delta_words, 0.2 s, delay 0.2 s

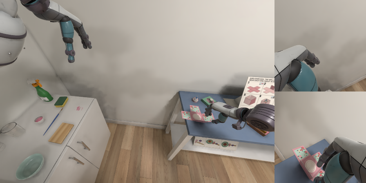R 471 561 351, 6 99 11, -24 -9 97, 27, tips 21 34 153, 29 82 155, 6 82 155. L -246 172 436, 0 100 0, -9 0 -100, 119, tips 21 14 152, 30 -130 154, 6 -130 154. Base. Camera 667, 0 69 73, 100 0 0

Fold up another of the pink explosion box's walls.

R right 27 up 3 away 4 tipnear 10 ccw 18 tipright 2 open 1t500500500i500500499m500500500 L right 0 B500500500
